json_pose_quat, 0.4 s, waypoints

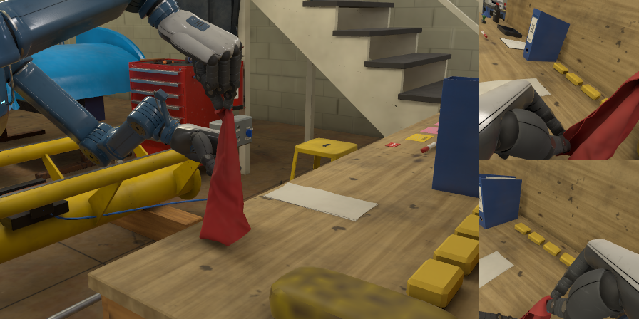R 757 -373 1180, 17 23 -96, 87 -49 4, 0, tips 22 55 178, 24 74 179, 9 64 89, -14 61 79, -31 60 72. L 775 -304 982, 28 -78 -57, -94 -34 1, 0, tips 20 -58 178, 24 -76 179, 9 -64 89, -15 -61 79, -31 -60 72. Camera 681 -1382 1345, 10 96 -28, 99 -11 -1
{"right": {"position": [0.757, -0.373, 1.180], "rotation": [0.056, -0.853, -0.501, -0.131], "gripper": 0.000, "thumb": [0.022, 0.055, 0.178], "index": [0.024, 0.074, 0.179], "middle": [0.009, 0.064, 0.089], "ring": [-0.014, 0.061, 0.079], "little": [-0.031, 0.060, 0.072]}, "left": {"position": [0.775, -0.304, 0.982], "rotation": [0.269, 0.726, -0.506, 0.380], "gripper": 0.000, "thumb": [0.020, -0.058, 0.178], "index": [0.024, -0.076, 0.179], "middle": [0.009, -0.064, 0.089], "ring": [-0.015, -0.061, 0.079], "little": [-0.031, -0.060, 0.072]}}

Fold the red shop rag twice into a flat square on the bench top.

{"right": {"position": [0.755, -0.374, 1.180], "rotation": [0.053, -0.849, -0.509, -0.130], "thumb": [0.022, 0.068, 0.174], "index": [0.026, 0.062, 0.174], "ring": [-0.014, 0.062, 0.079]}, "left": {"position": [0.776, -0.304, 0.983], "rotation": [0.266, 0.725, -0.512, 0.376], "thumb": [0.023, -0.083, 0.169], "index": [0.027, -0.054, 0.171], "middle": [0.009, -0.064, 0.090], "little": [-0.031, -0.059, 0.073]}}
